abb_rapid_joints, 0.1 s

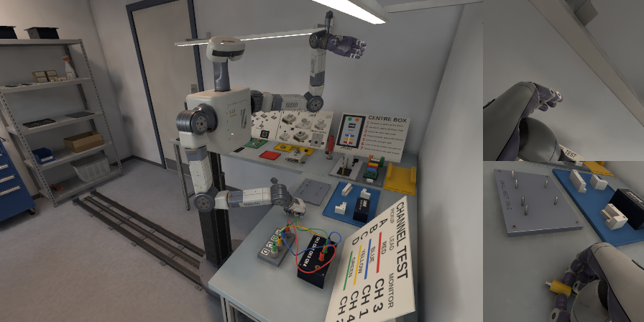R joints 4 4 -25 99 -145 72 160, 408 26 -5, -23 21 -95, 64 76 1, 4, tips 18 31 106, 18 58 108, 6 43 74, -10 40 66, -21 39 59. L joints 78 46 -6 107 77 -90 105, 509 245 722, 34 -93 -14, -92 -36 16, 96, tips 15 12 123, 21 -106 124, 4 -106 125, -13 -107 122, -28 -104 102. Torso joints 823. Base. Camera 763 -825 722, -55 72 -43, 81 58 -6
T_ROB_R: MoveAbsJ [3.8,4.3,-25.3,99.1,-144.6,72.1,160.3], vmax, fine, tool0;
T_ROB_R: g_MoveTo 4.3;
T_ROB_R: Set_thumb [17.8,31.5,105.8];
T_ROB_R: Set_index [18.4,58.2,107.5];
T_ROB_R: Set_middle [6.2,43.5,73.7];
T_ROB_R: Set_ring [-10.3,40.3,65.8];
T_ROB_R: Set_little [-21.1,39.1,59.2];
T_ROB_L: MoveAbsJ [77.8,45.7,-6.0,107.4,76.8,-89.8,104.6], vmax, fine, tool0;
T_ROB_L: g_MoveTo 96.0;
T_ROB_L: Set_thumb [15.0,12.0,123.1];
T_ROB_L: Set_index [21.1,-105.6,124.2];
T_ROB_L: Set_middle [4.0,-106.2,125.3];
T_ROB_L: Set_ring [-12.6,-106.9,121.5];
T_ROB_L: Set_little [-28.2,-104.4,102.2];
Set_torso [823.1];
Set_base [0.0,0.0,0.0];

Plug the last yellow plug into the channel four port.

T_ROB_R: MoveAbsJ [3.8,4.3,-25.3,98.8,-144.5,72.0,160.2], vmax, fine, tool0;
T_ROB_R: g_MoveTo 0.0;
T_ROB_R: Set_thumb [17.9,39.7,102.7];
T_ROB_R: Set_index [19.4,51.6,104.0];
T_ROB_R: Set_middle [6.2,43.5,71.2];
T_ROB_R: Set_ring [-10.3,40.3,63.4];
T_ROB_R: Set_little [-21.1,39.1,56.3];
T_ROB_L: MoveAbsJ [77.8,45.7,-6.0,107.3,76.8,-89.7,104.5], vmax, fine, tool0;
Set_base [-0.1,0.0,0.0];
